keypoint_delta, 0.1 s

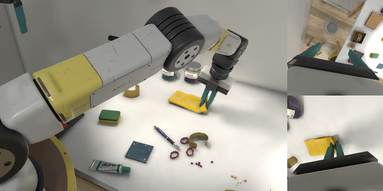R 225 624 808, -17 98 11, 84 20 -51, 11. L -487 379 953, 0 100 0, 95 0 -32, 110. Camera 1402, 0 58 81, 100 0 0

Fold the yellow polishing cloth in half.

R501500500502501498495500502 L500500500
